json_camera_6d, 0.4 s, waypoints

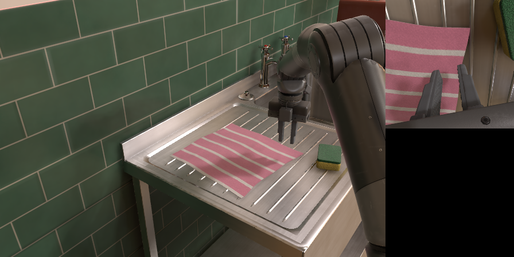R 285 29 1082, 6 88 47, 87 19 -46, 24. Camera 619, -5 -88 -47
{"arm": {"position": [0.285, 0.029, 1.082], "rotation": [0.489, -0.433, 0.757, 0.870, 0.186, -0.456], "gripper": 0.024}}

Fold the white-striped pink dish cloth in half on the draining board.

{"arm": {"position": [0.322, 0.033, 1.112], "rotation": [0.731, -0.359, 0.581, 0.680, 0.310, -0.664], "gripper": 0.024}}
